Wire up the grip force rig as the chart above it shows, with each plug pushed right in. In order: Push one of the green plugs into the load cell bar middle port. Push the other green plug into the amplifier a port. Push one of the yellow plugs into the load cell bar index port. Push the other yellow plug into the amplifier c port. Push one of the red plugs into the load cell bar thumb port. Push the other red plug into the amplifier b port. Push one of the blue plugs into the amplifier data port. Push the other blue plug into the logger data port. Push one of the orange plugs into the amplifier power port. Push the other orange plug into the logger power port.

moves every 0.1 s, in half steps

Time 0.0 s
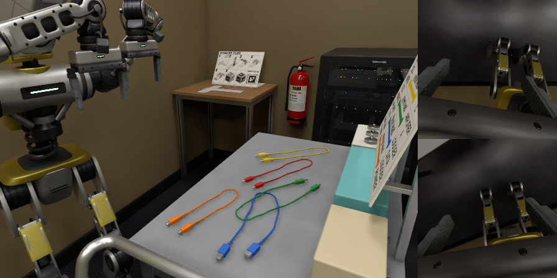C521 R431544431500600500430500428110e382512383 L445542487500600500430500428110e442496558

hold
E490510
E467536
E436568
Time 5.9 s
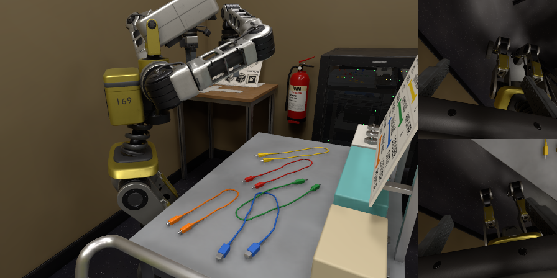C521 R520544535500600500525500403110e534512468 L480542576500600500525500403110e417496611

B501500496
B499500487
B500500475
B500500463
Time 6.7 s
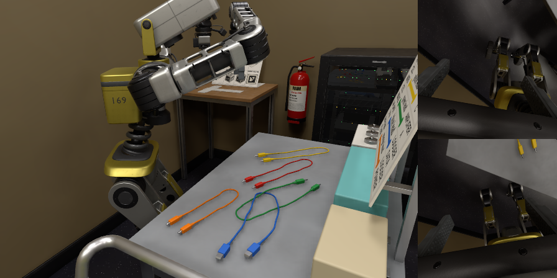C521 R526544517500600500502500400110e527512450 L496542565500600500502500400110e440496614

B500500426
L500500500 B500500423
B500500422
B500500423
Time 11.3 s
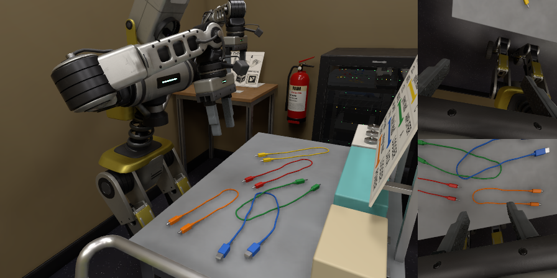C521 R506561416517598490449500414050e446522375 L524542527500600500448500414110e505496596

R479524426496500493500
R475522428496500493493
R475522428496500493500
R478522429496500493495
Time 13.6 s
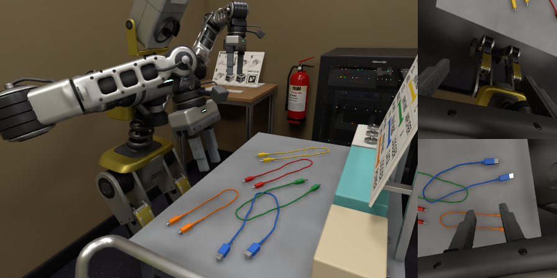C521 R498569389525596485448500414036e419533371 L522543521494599486464484408110e505499597

L495496465475468517500
L495492461474464523500
L496488458472462527500
L498484454469458530500
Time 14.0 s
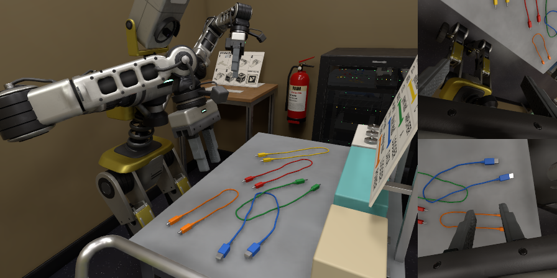C521 R498569389525596485448500414036e419533371 L521541513485592464494463407110e507503600

L500480453470456535500
L501472452469454542500e514536512
L505466450468452547500
L509460450469450554500e516538511
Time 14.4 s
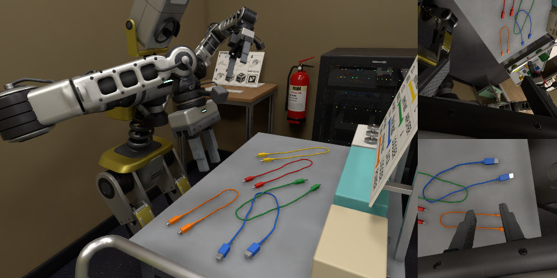C521 R498569389525596485448500414036e419533371 L522535502476574437539448424110e509510602

L515454451469450561500
L521448454469452568500e519542507
Re498492501 L527446460468454575500
L535444465470456581500e520546506
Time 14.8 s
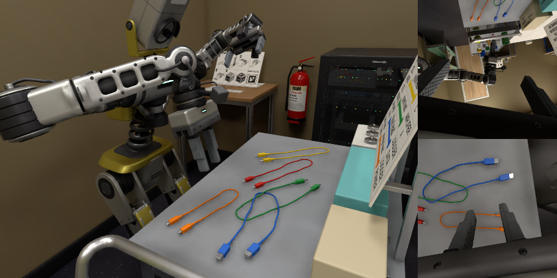C521 R498569389525596485448500414036e419532371 L526524492474543414584467458110e513518604

L543442467471458588500e524548502
L551444472471462595500e525548499
L561450477471466602500e524546497
L567456483471472606500e526544493
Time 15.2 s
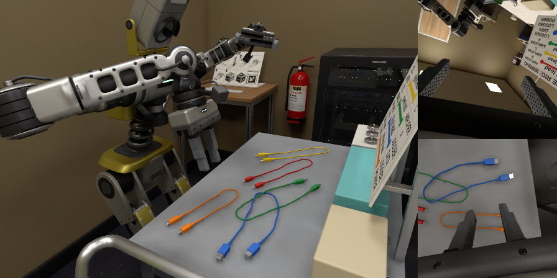C521 R498569389525596485448500414036e418532371 L537512486483506402595528486110e518528604

L575466485471476611500
L581474486472480613500e528544485
L583490487472484615500
R500498500 L586502488468488617500
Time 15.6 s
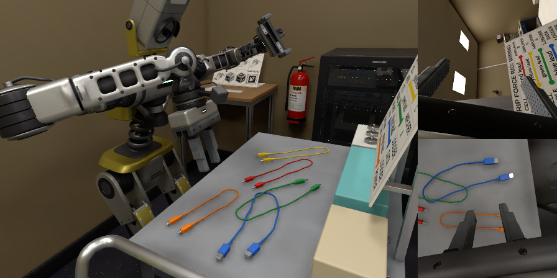C521 R498569389525596485448500414036e418532371 L554507483506480402543589484110e524538601

L585518486469492619500
L585534481470494621500
L589550474467492627500
L589572462465490636500e547548450
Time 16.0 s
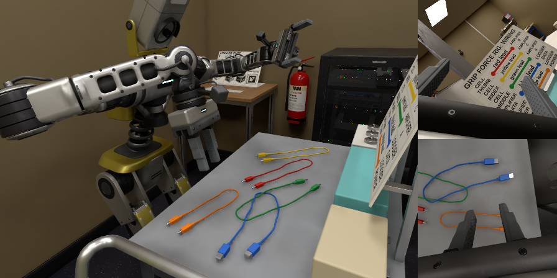C521 R498569389525596485448500414036e418532371 L573514479534476409458582462110e532547595

L574602448470488640500
L543624436481490638500e548540433
L511642433493490631500e544524434
L495644461514488604500
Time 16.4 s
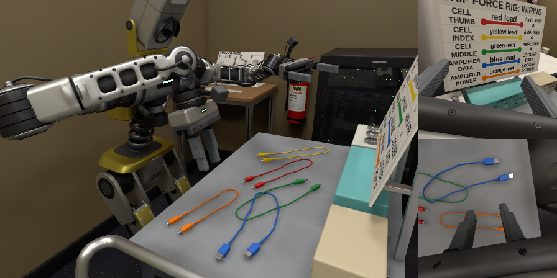C521 R498569389525596485448500414036e418532371 L584540466552509415414502448110e542556581

L491640501533488578500e514482485
L488620503533492569500e518474480
L480594463519490570500e534486444
L469574425514486569500e546492409
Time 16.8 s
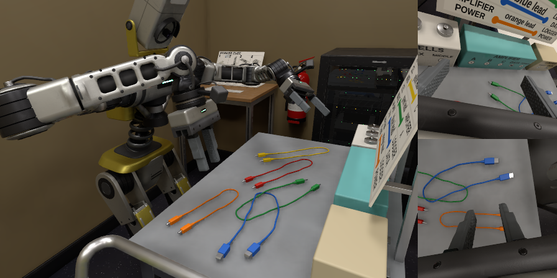C521 R498569389525596485448500414036e418532371 L581566462539552424428466439110e548553573

L461560416515484563500e544484399
L454554425518484557500e535476399
L452548436523482549500e525470403
L451540446527480540500e517462405
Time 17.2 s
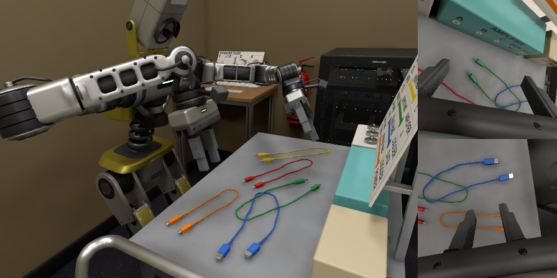C521 R498569389525596485448500414036e419532371 L571578446520575438456450425110e555548551

L452532456530478533500e511456409
L458526465530476526500e504456414
L463518473530476519500e495454419
L468512482530474515500e490452422
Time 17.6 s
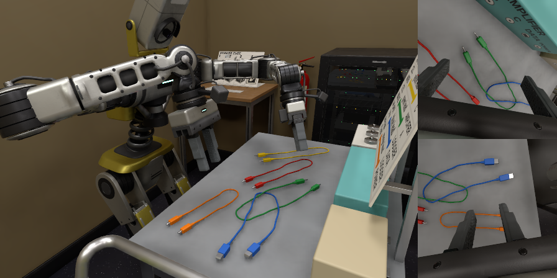C521 R498569389525596485448500414036e418532371 L562584438512591459481462410110e556538532

L474508488530474510500e485454429
L478500490526474505500e481454434
L482494494523474500500e478454441
L487492498522474498500e477458446
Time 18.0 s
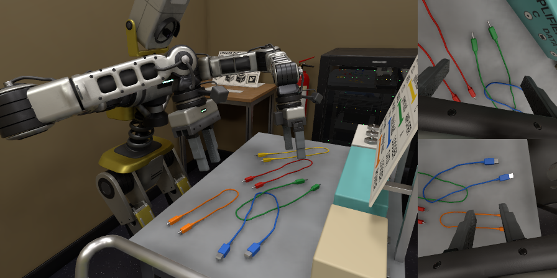C521 R498569389525596485448500414036e418532371 L557585435514597481502481402110e552528518

L492490498520474495500
L493488500517476494500e474466457
L494486501515478493500
L496484500512480493500e476470468
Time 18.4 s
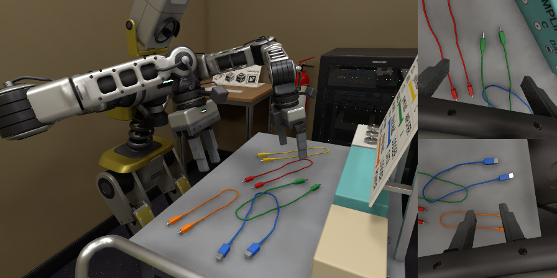C521 R498569389525596485448500414036e418532371 L555582435520598498520494402110e547521508

L497486499509484492500
L498488501509486492500e479480477
L498490501508488493500
L498490501504490495500
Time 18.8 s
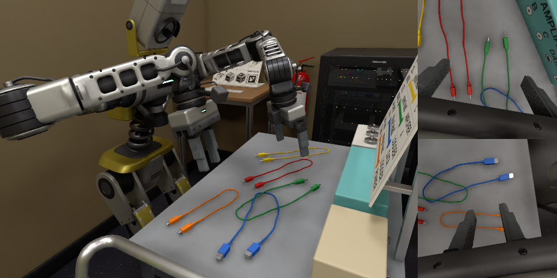C521 R498569389525596485448500414036e418532371 L555580436525597507531499405110e543517503

L500492500502494496500
L500496500502496499500e494492494
hold
hold
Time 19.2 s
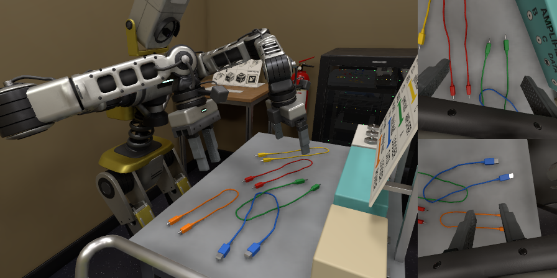C521 R498569389525596485448500414036e418532371 L555578436526596509534500406110e541515502

hold
hold
L504508502500500500491
L509516504500500500474
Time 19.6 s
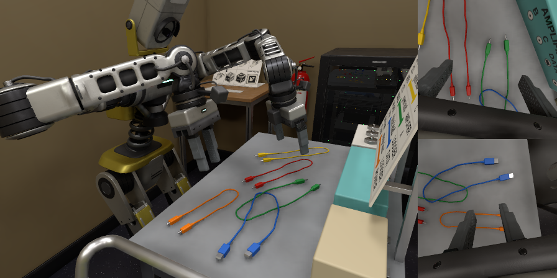C521 R498569389525596485448500414036e418532371 L555580436526596509534500406087e542516502

L513526506
L516532507500502500479
L519536507
L520538506500500500480
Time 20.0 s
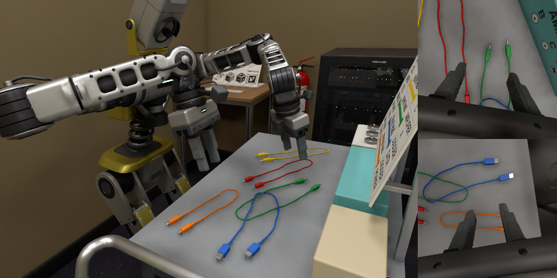C521 R498569389525596485448500414036e418532371 L559587437526596509533500406048e544519503

L522540505
L520544506500500500488
L518544506e504518500
L513544506
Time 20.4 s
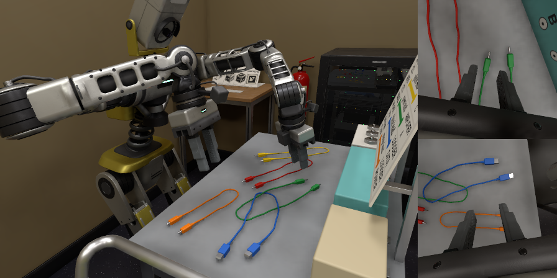C521 R498569389525596485448500414036e418532371 L563596439526596509533500406031e545524503

L508544502
L507544503
L504540502
L503534501499500498503
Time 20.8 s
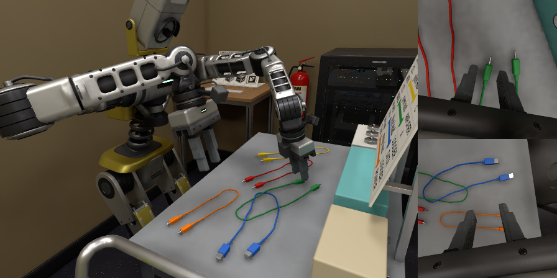C521 R498569389525596485448500414036e418532371 L564605439526596509533500406031e546529502

L499524498
L499514498500500500496
L499506498
hold
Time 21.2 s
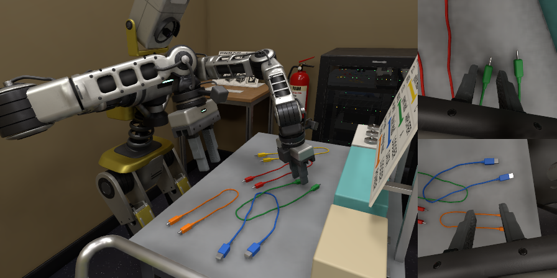C521 R498569389525596485448500414036e418532371 L564608439526596509533500406030e546532502

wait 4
L498502501
L498504501
L498506501
hold
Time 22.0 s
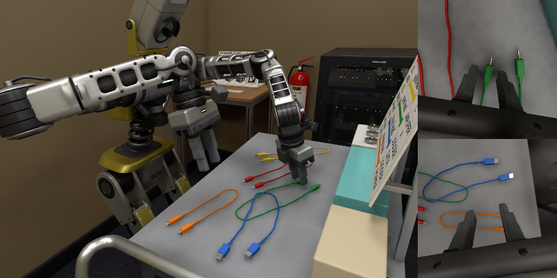C521 R498569389525596485448500414036e418532371 L564609439526596509533500406030e546532502

L498504501
L497504499
hold
L500500500
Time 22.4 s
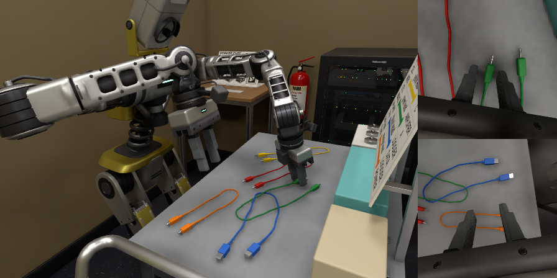C521 R498569389525596485448500414036e418532371 L563610439526596509533500406030e546532502

hold
hold
L500500500500500500470
hold
hold
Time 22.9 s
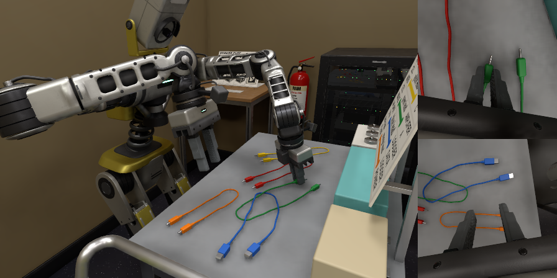C521 R498569389525596485448500414036e418532371 L563609439526596509533500406011e546532502

hold
hold
hold
L500488500
L500476500
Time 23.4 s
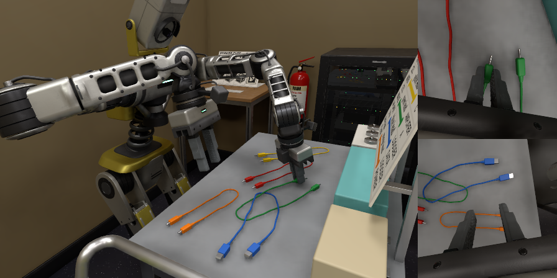C521 R498569389525596485448500414036e418532371 L563608439526596509533500406011e546532502

L500464500498502501500e500474507
L504458502500504500500
L515462514500512500500
L526474524500520500500
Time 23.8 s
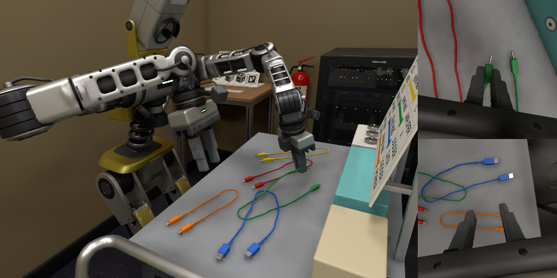C521 R498569388525596485448500414036e418532371 L565600441527596507527499404011e547526505

L535488530500526500500
L537498534500528500500
L537502534500528500500
L535504535500528500500
